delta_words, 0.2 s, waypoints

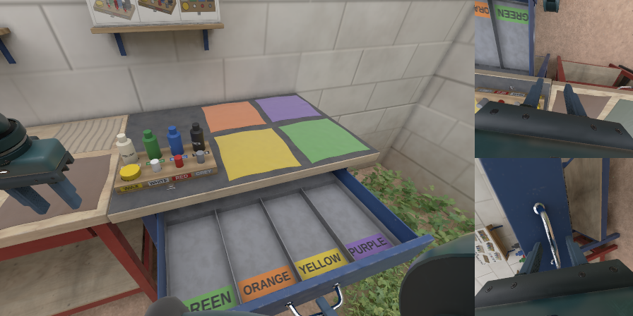R 188 549 131, -29 31 91, 9 95 -29, 46. L -312 282 222, -2 100 8, -98 0 -22, 41. Base. Head -17 39. Camera 1286, 0 63 78, 100 0 0

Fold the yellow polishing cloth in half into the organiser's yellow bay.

R right 7 up 4 near 17 L right 0 B500500500
